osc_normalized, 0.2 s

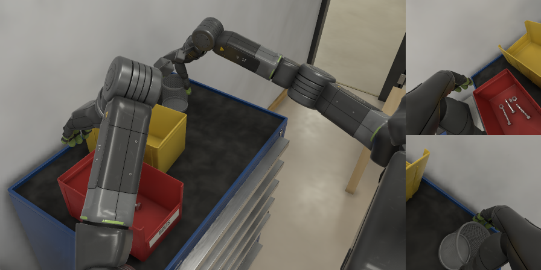R 706 -333 88, 0 0 -100, 100 0 0, 96, tips 15 -9 124, 21 102 125, 4 103 125, -12 103 122, -28 102 104. L 552 103 244, 0 0 -100, -100 0 0, 96, tips 15 12 123, 21 -106 124, 4 -106 125, -13 -107 122, -28 -104 102. Camera 109 476 770, 38 -64 -66, -84 -54 4

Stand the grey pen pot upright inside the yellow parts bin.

[0.000, 0.000, 0.000, 0.000, 0.000, 0.000, -0.56, 0.001, 0.041, 0.002, -0.001, -0.048, 0.003, 0.000, -0.046, 0.000, 0.000, -0.049, 0.001, 0.000, -0.013, 0.008, 0.000, 0.000, 0.000, 0.000, 0.000, 0.000, -1.00, 0.000, 0.000, 0.000, 0.000, 0.000, 0.000, 0.000, 0.000, 0.000, 0.000, 0.000, 0.000, 0.000, 0.000, 0.000]
